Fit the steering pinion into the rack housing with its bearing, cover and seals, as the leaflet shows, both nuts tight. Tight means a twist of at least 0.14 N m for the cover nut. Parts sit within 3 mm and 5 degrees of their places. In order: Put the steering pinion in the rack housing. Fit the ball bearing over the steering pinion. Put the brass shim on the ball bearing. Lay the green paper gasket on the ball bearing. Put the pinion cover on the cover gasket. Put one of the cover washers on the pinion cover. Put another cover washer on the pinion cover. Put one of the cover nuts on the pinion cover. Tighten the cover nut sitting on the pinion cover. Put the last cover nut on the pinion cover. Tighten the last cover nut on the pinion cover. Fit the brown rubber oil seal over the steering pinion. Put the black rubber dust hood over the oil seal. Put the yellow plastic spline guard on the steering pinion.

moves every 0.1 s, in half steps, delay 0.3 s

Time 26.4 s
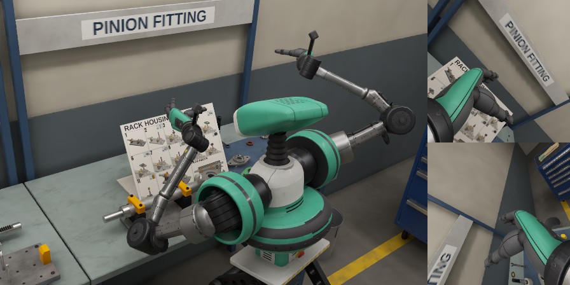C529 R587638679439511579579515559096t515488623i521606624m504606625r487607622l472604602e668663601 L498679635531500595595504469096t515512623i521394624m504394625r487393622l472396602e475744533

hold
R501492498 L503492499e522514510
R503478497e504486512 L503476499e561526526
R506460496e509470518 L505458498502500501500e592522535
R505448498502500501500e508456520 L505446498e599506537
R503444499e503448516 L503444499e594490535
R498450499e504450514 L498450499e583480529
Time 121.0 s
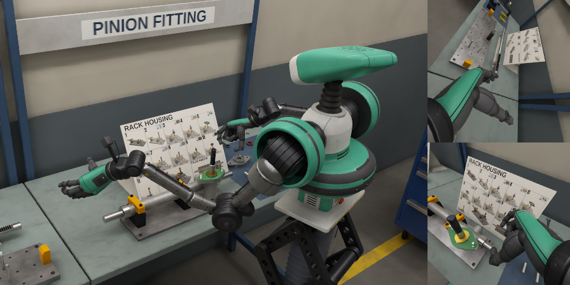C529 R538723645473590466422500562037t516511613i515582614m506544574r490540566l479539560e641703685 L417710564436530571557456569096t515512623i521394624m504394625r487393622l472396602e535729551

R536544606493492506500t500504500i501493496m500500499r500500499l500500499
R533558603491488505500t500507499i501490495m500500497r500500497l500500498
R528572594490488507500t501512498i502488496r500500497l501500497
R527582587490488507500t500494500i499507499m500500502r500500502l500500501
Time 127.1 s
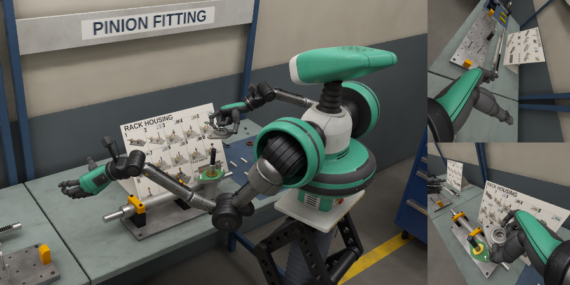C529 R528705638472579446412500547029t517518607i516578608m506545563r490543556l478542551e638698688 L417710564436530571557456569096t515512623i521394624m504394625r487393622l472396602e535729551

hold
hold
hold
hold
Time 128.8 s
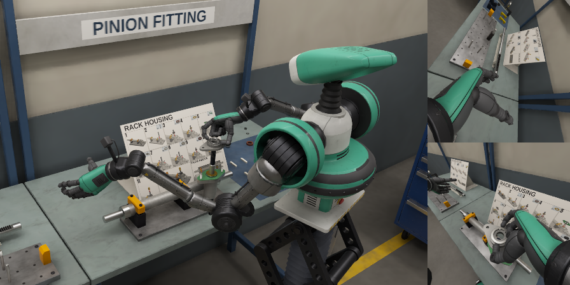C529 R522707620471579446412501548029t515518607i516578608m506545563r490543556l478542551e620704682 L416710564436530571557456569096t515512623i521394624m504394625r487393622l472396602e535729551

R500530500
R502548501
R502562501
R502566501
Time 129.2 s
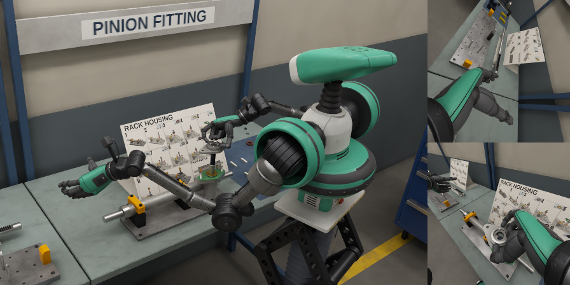C529 R522710618471579447413501549029t516518607i516578608m506545563r490543556l478542551e620705681 L417710564436530571557456569096t515512623i521394624m504394625r487393622l472396602e535729551

R500562500
R500552500e518510495
R501538498
R500526500
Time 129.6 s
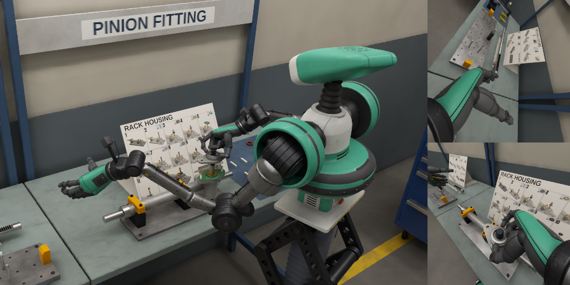C529 R522721618471579446413501548029t517518607i516578608m506545563r490543556l478542551e625709680 L417710564436530571557456569096t515512623i521394624m504394625r487393622l472396602e535729551

R500520500
R502514501
hold
R500500500
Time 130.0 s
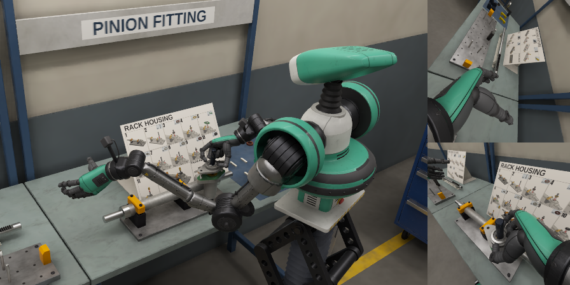C529 R522730618471579446412501548029t517518607i516578608m506545563r490543556l478542551e628711678 L416710564436530571557456569096t515512623i521394624m504394625r487393622l472396602e535729551

hold
hold
hold
R500508500
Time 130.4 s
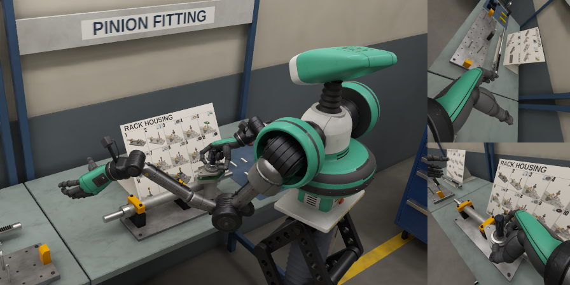C529 R522732618471579446413501548029t517518607i516578608m506545563r490543556l478542551e628712678 L417710564436530571557456569096t515512623i521394624m504394625r487393622l472396602e535729551

R500516500
R502522501
R502520501
hold
R500504500
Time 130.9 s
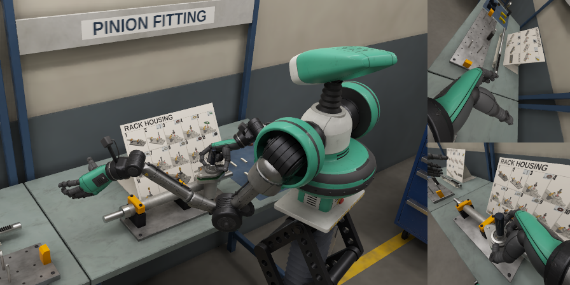C529 R522734618471579446412500548029t517518607i516578608m506545563r490543556l478542551e629712678 L417710564436530571557456569096t515512623i521394624m504394625r487393622l472396602e535729551

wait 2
R500502500
R500504500
hold
R500504500
hold
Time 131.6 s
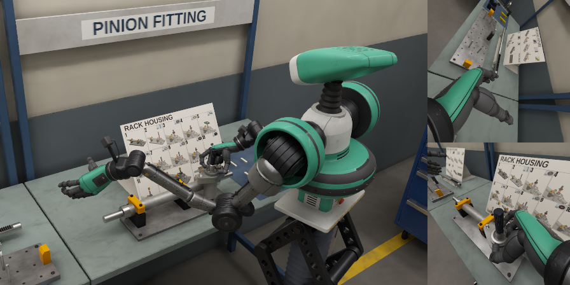C529 R522736618471579447413500548029t517518607i516578608m506545563r490543556l478542551e630713677 L417710564436530571557456569096t515512623i521394624m504394625r487393622l472396602e535729551

hold
Rt500506498i501493498
Rt499500500i500499500
Rt500499500i500501502
R500504500t499498501i499502504
Rt500498501i499503504
hold
Rt500499501i500500501
hold
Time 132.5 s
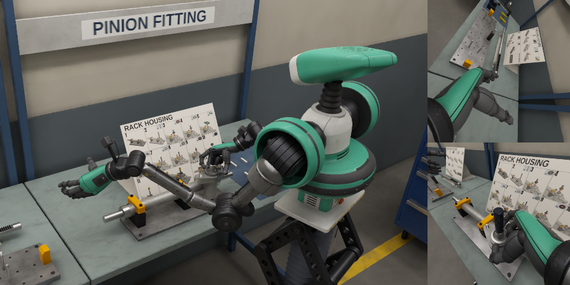C529 R522737618471579447413500548031t517516608i516580611m506545563r490543556l478542551e630713677 L417710564436530571557456569096t515512623i521394624m504394625r487393622l472396602e535729551

Ri500498498
Ri500499498
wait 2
R506478511t500504497m500498512r500497511l501497509
R516458527t500510497i499500500
R531456549t500511498r500498509
R546470569t500504499
R566490578501504498500e591442537
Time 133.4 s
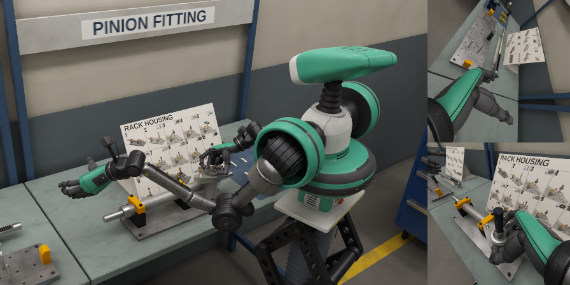C529 R522737618471579446412501548033t517515609i516580611m506545563r490543556l478542551e630713678 L417710564436530571557456569096t515512623i521394624m504394625r487393622l472396602e535729551

R583506575503510497500t500498500e608436529
R591520570503512497500
R595528567503512497500
R596530565502512495500t500499500
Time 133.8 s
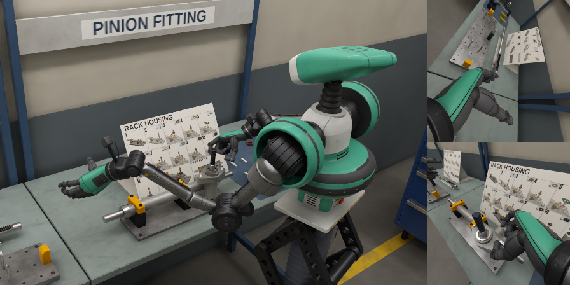C529 R530730629471579447413500549023t517524606i515580611m506543574r490540566l479539560e642704684 L416710564436530571557456569096t515512623i521394624m504394625r487393622l472396602e535729551

R595530567504512495500t500506498i501488497m500500498r500500498l500501499
R592530568504512495500t500498500i501498497m500500499r500501500l500501500
R591532572504512495500t500500501i501495497m500501500r500500501
R586532578504514495500t500498501i501494499m500500501r500500501
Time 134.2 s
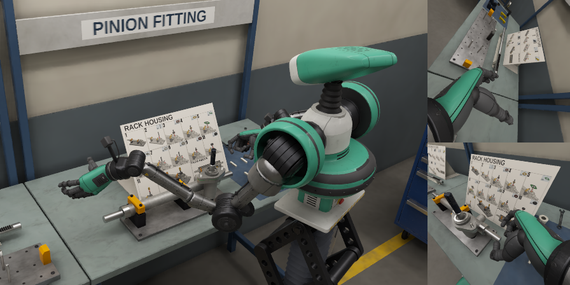C529 R551735645468582452418501557024t517523606i515580611m506543575r490540566l479539560e666688686 L417710564436530571557456569096t515512623i521394624m504394625r487393622l472396602e535729551

R579534584504514495500i500495500
R569536590504514495500t501502500i501495500
R559536597504514495500t500503499i500498499
R550536604504516495500t501512496i502488495m500500498r500500498l500500498
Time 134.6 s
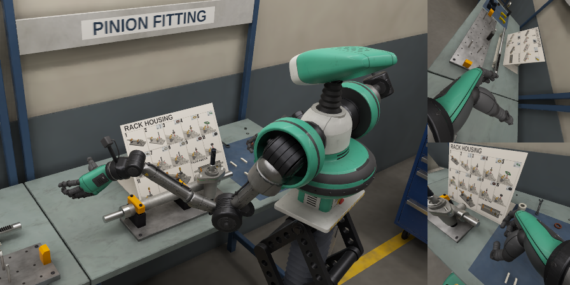C529 R567740657466584457423501563021t517523606i516575608m506544574r490540566l479540560e679664682 L417710564436530571557456569096t515512623i521394624m504394625r487393622l472396602e535729551

R537536607504516495500t500499500i500498500m500500501r500500499l500499500
R525536610504516495500t500501500i500498500m500500501
R513536611504516495500t500496502i499505503m500500501r500500501
R504534614504516495500
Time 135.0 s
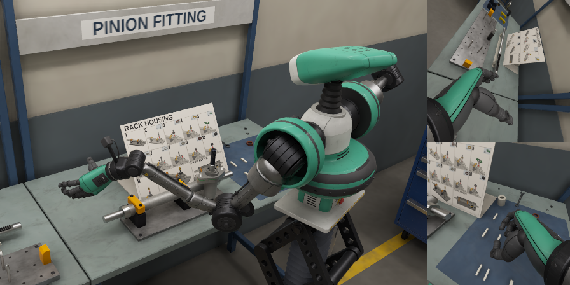C529 R582748679464586464430501572013t517527605i518566606m506543574r490540566l479540559e683655678 L417710564436530571557456569096t515512623i521394624m504394625r487393622l472396602e535729551

R497534613506514496500
R495532609506514496500
R494530605506514496500
R497540591504512495500
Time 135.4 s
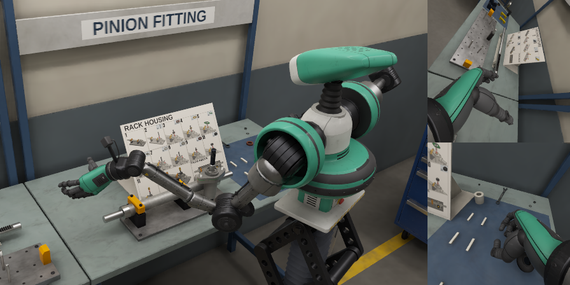C529 R586755701463588470439501579013t517527606i517566608m506543574r490540566l479539560e681658680 L417710564436530571557456569096t515512623i521394624m504394625r487393622l472396602e535729551

R498554572503510497500
R496548542
R497524521
R498504505
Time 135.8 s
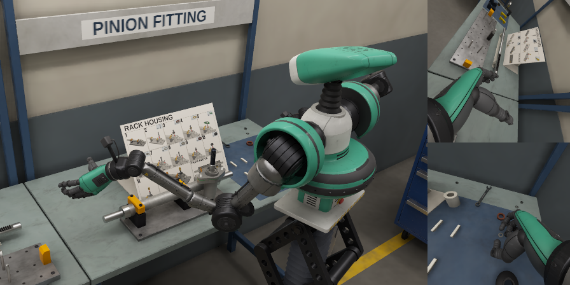C529 R586762722463590476446500584013t517527606i517567608m506543574r490540566l479539560e677669683 L416710564436530571557456569096t515512623i521394624m504394625r487393622l472396602e535729551

hold
hold
hold
hold
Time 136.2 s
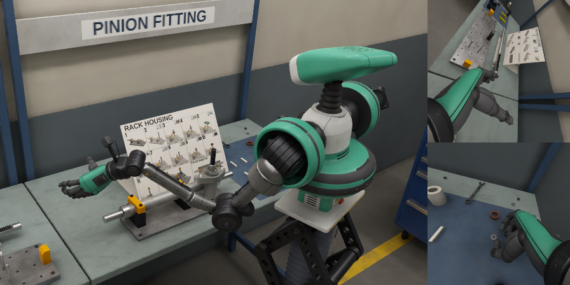C529 R585769728463590477448500585013t517527606i517567608m506543574r490540566l479539560e678681681 L417710564436530571557456569096t515512623i521394624m504394625r487393622l472396602e535729551

hold
hold
R490512493
R483522490
R484528491
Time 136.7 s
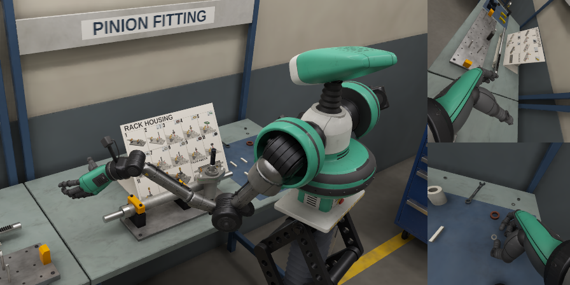C529 R585769728463590477448500585013t517527606i517567608m506543574r490540566l479539560e678681681 L417710564436530571557456569096t515512623i521394624m504394625r487393622l472396602e535729551

R493522497
R498514499
hold
hold
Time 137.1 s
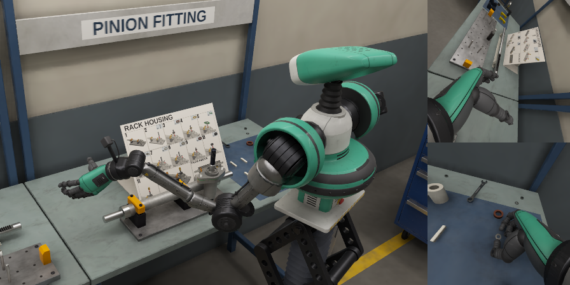C529 R583772726463590477448500585013t517527606i517567608m506543574r490540566l479539560e677686680 L417710564436530571557456569096t515512623i521394624m504394625r487393622l472396602e535729551

hold
Rt500503500i500497500
Rt500505500i500495500
hold
Ri501495500
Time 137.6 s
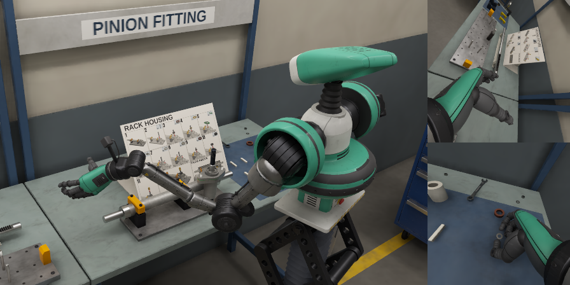C529 R583774726463590478448500585013t517527606i517567608m506543574r490540566l479539560e676688680 L417710564436530571557456569096t515512623i521394624m504394625r487393622l472396602e535729551

Ri501495500
Rt500501500
Rt499502500i500495500
Rt499503500i500495500
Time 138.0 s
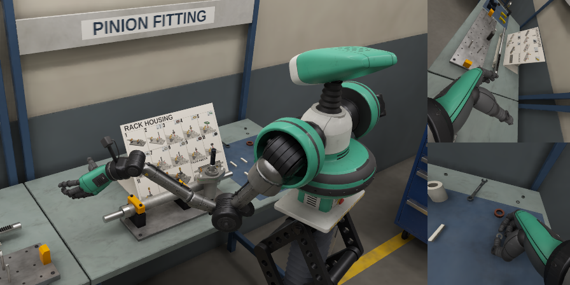C529 R582774726463590478448500585006t518531606i518562608m506543574r490540566l479539560e676688680 L417710564436530571557456569096t515512623i521394624m504394625r487393622l472396602e535729551

Rt500499500i500499500
Rt500502498i500498498m500500498r500500499l500501499
Rt500503498m500500497r500500497l501500497
Rt500504499i500497499m500500497
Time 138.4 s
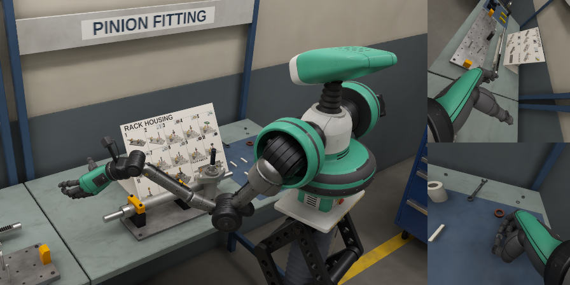C529 R582773726463590478448500585003t518532607i518558608m506543574r490540566l479539560e676688680 L417710564436530571557456569096t515512623i521394624m504394625r487393622l472396602e535729551

Rm500500497r500500497l501500497
Rm500500497r500500497l500500497
hold
Ri501496498m500500497r500501498l500501498
